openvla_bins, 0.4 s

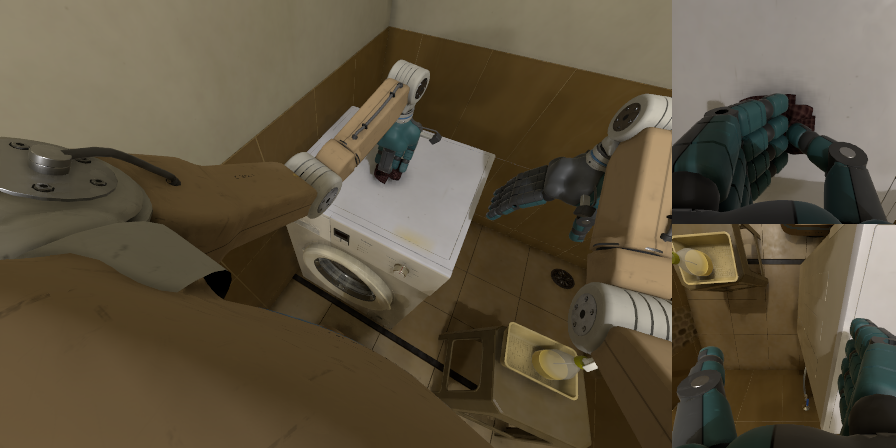R 505 -19 608, 1 54 84, -85 -44 29, 156, tips 0 -96 181, 43 93 184, 14 93 184, -14 93 184, -43 93 184. L 174 -196 777, 6 45 89, -48 79 -37, 0, tips 0 17 180, 43 -5 183, 14 -5 183, -14 -5 183, -43 -5 183. Camera 1454, 0 -54 -84

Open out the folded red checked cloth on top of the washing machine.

128 128 128 128 128 128 255 128 128 128 128 128 128 128 128 128 128 128 128 128 128 128 127 115 106 128 128 128 0 128 128 128 128 128 128 128 128 128 128 128 128 128 128 128
